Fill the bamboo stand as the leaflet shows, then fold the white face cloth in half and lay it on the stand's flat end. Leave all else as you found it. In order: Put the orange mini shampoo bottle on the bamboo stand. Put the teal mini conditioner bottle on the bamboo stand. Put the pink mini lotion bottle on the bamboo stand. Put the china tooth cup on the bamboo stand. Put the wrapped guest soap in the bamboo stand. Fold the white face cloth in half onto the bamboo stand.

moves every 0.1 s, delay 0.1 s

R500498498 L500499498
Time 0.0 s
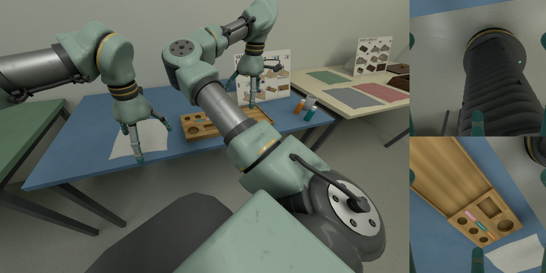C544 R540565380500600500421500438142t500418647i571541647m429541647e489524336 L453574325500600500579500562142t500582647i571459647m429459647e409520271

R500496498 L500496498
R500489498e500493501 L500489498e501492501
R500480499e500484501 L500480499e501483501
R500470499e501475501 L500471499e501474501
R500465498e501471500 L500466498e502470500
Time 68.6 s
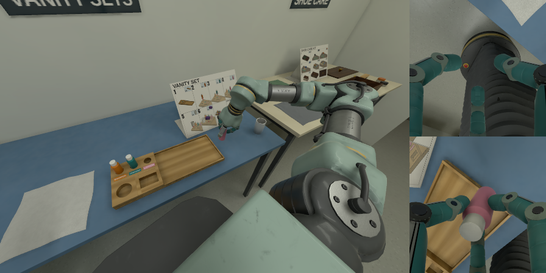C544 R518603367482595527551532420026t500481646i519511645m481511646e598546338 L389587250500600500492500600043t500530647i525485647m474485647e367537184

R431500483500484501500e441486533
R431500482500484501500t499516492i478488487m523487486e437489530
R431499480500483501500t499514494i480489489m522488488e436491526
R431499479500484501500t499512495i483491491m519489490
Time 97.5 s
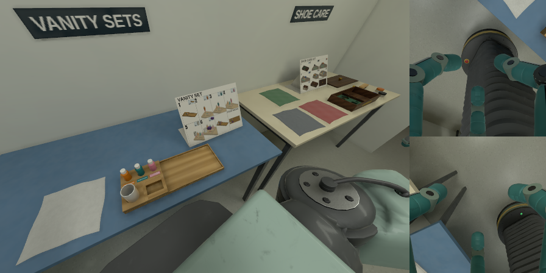C544 R676575326515599508449515415077t500453647i540523646m460523646e632532263 L389587250500600500492500600043t500530647i525485647m474485647e367536185

B488477541
B486473548
B485469555
B484466560
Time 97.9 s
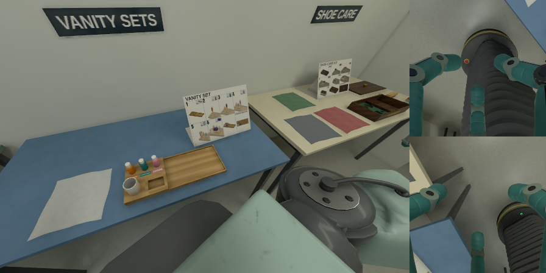C544 R675576326515599508449515415077t500453647i540523646m460523646e631532263 L389587250500600500492500600043t500530647i525485647m474485647e366536185

B483463565
B481460570
B480457575
B480455578
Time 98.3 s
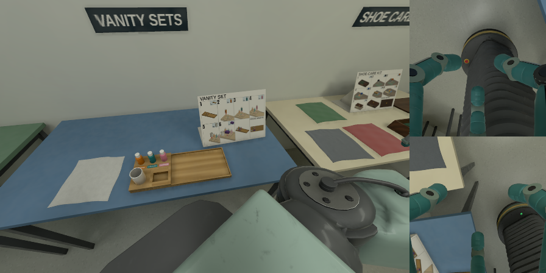C544 R675575326515599508449515415077t500453647i540523646m460523646e631532263 L389587250500600500492500600043t500530647i525485647m474485647e367536185

B479454581
B478453583
B478451585
B478450586
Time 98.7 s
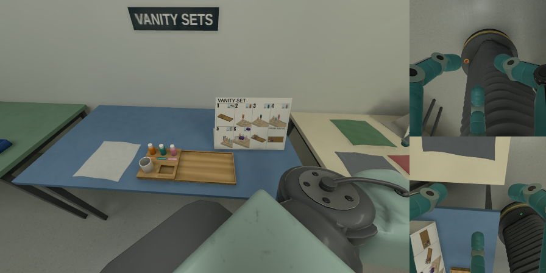C544 R675576326515599508449514415077t500453647i540523646m460523646e630532263 L389587250500600500492500600043t500530647i525485647m474485647e366536185

B478451586
B479451585
B479452584
B479453582
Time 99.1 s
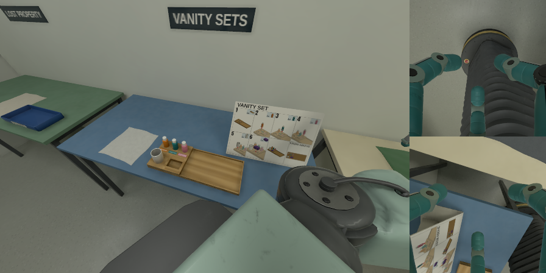C544 R675576326515599508449514415077t500453647i540523646m460523646e630532263 L389587250500600500492500600043t500530647i525485647m474485647e366536185

B479455579
B480457576
B481459573
B482461568
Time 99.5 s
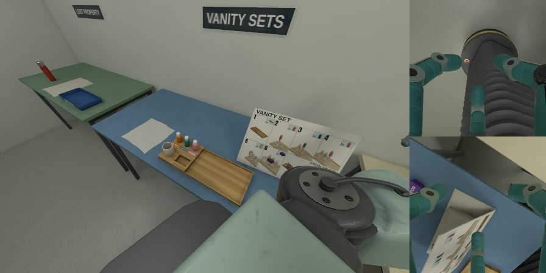C544 R675576326515599508449514415077t500453647i540523646m460523646e630532263 L389587250500600500492500600043t500530647i525485647m474485647e366536185

B483464563
B484468557
B486471551
B488475544
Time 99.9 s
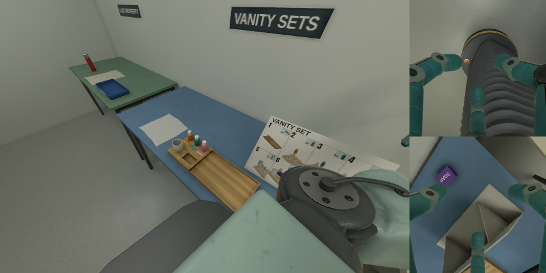C544 R675576326515599508449514415077t500453647i540523646m460523646e630532263 L389587250499600500492500600043t500530647i525485647m474485647e366536184

B490479538
B491483531
B493487523
B495491516
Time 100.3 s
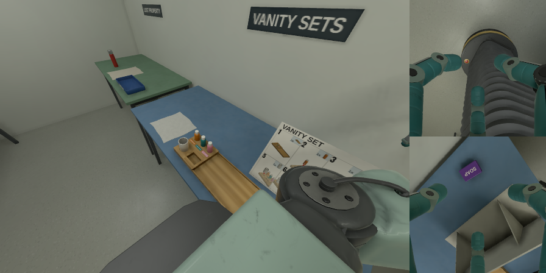C544 R675576326515599508449514415077t500453647i540523646m460523646e630532262 L389587250500600500492500600043t500530647i525485647m474485647e366536184

B498495508
R499498499
hold
hold
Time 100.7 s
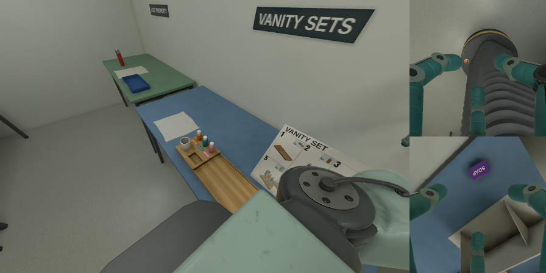C544 R675576326515599508449514415077t500453647i540523646m460523646e630532263 L388587250500600500492500600043t500530647i525485647m474485647e366536184

hold
hold
hold
hold
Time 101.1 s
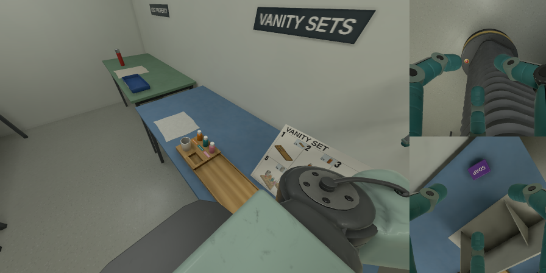C544 R675576326515599508449514415077t500453647i540523646m460523646e631532263 L389587250500600500492500600043t500530647i525485647m474485647e366536185

hold
hold
Re499494500
Re497485499
Re495478499
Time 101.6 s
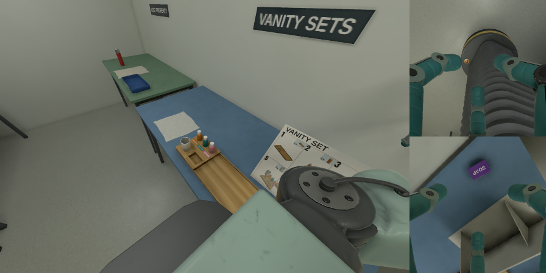C544 R675576326515599508449514415077t500453647i540523646m460523646e630532263 L389587250500600500492500600043t500530647i525485647m474485647e366536185

Re493472500
Re492471502
Re491470504
Re490470505
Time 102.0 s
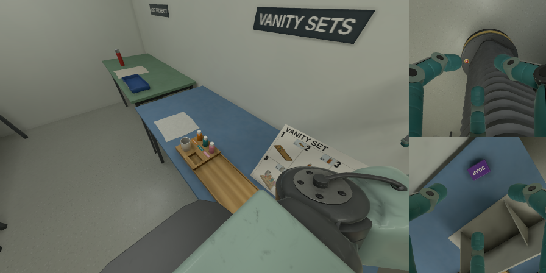C544 R675576326515599507449514415077t500453647i540523646m460523646e628524263 L389587250500600500492500600043t500530647i525485647m474485647e366536185

Re489471507
Re488471510
Re488474511
hold
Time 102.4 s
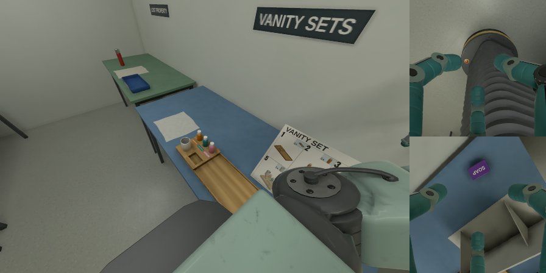C544 R675576326515599507449514415077t500453647i540523646m460523646e625514265 L389587250500600500492500600043t500530647i525485647m474485647e366536185

hold
hold
hold
hold
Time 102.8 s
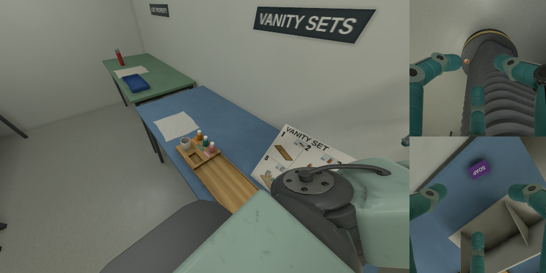C544 R675576326515599508449514415077t500453647i540523646m460523646e623509267 L389587250500600500492500600043t500530647i525485647m474485647e366536185

hold
R500505499
R501513500
R502529500500500501500
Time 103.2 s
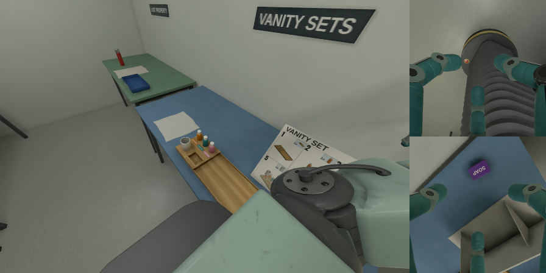C544 R675576326515599508449514415077t500453647i540523646m460523646e623509267 L389587250500600500492500600043t500530647i525485647m474485647e366536185

R503543501499500501500
R504556502
R504563503499500501500
R504566503499500501500
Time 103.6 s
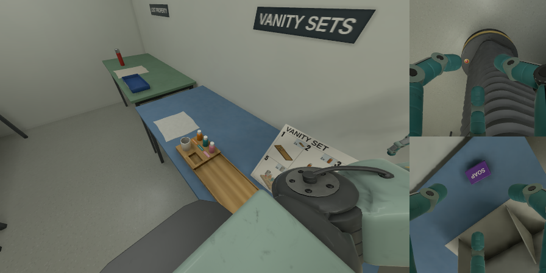C544 R677591327514599507449513415077t500453647i540523646m460523646e626516268 L389587250500600500492500600043t500530647i525485647m474485647e366536185

R504567503
R504568502
R504567502500500500500
R503564501
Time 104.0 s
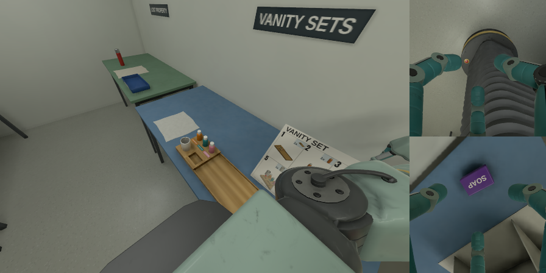C544 R678615328513599506448512415077t500453647i540523646m460523646e630529272 L389587250500600500492500600043t500530647i525485647m474485647e366536184

R503557501
R502544501e503533510
R501530500e502525506
R500515499
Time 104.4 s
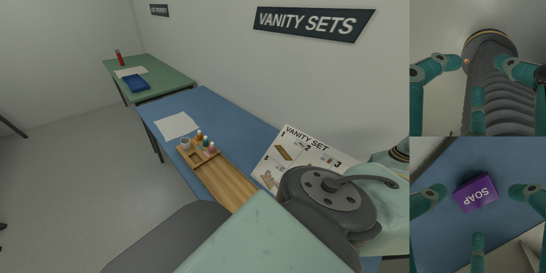C544 R679633329512599506448511415077t500453647i540523646m460523646e631543276 L389586250500600500492500600043t500530647i525485647m474485647e366536184

R500506499
hold
hold
hold
hold
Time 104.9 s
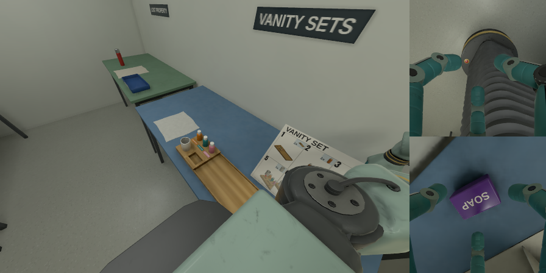C544 R679636329513599506448512415077t500453647i540523646m460523646e632546277 L389587250500600500492500600043t500530647i525485647m474485647e366536184

hold
R500498500
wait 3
R499503498t500504500i496498500m504498500
R499510498t500505500i496497500
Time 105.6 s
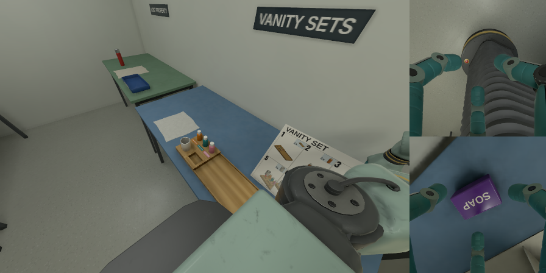C544 R679636329513599506448512415077t500453647i540523646m460523646e631546277 L389587250500600500492500600043t500530647i525485647m474485647e366536184

R498521498t500505500i496497500m504498500
R498529498t500505500i496497500m504498500
R499528498t500505500i496498500m504498500
R499522498t500505500i496498500m504498500
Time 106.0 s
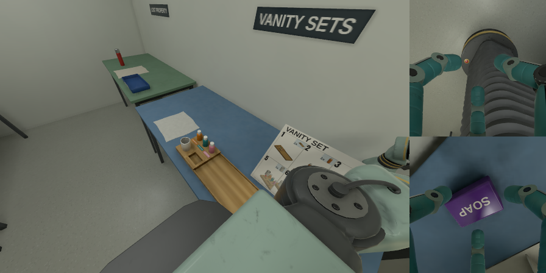C544 R678644329513599506448512415066t500459647i536520647m464521646e631550278 L389587250500600500492500600043t500530647i525485647m474485647e366536185

R499512499t500505500i496498500m504497500
Rt500505500i496498500m504497500
R500500499t500505500i496498500m504497500
Rt500502500i496498500m504498500
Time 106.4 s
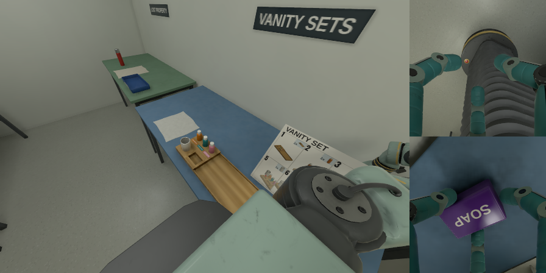C544 R678648329513599506448512415056t500465647i531518647m469518646e631554279 L389587250500600500492500600043t500530647i525485647m474485647e366536184

Rt500499500i496498500m500501500
Rt500499500i499499500
Rt500507498i494496498m507496498
Rt500513496i487493495m514491495
Rt500517495i482490493m519488493
hold
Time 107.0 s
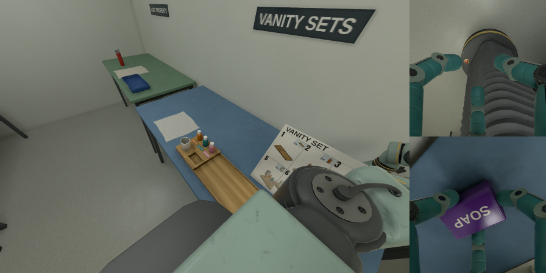C544 R678649329513599506448512415049t500468646i527516646m471518646e631555279 L389587250500600500492500600043t500530647i525485647m474485647e366536184

R500495499
R500490499
R500479498
R500465498
R500452498500501501500
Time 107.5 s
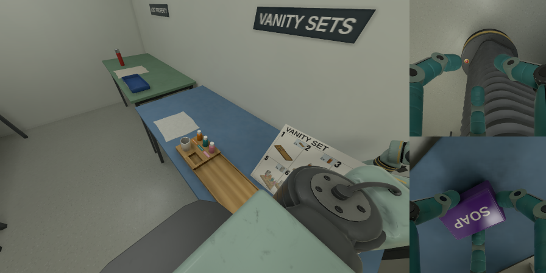C544 R678646329513599506448512415048t500468646i526516646m471518646e631553279 L389587250500600500492500600043t500530647i525485647m474485647e366536184

R500441499e499463490
R499436499e498461490
R499433498e496460488
R499433498
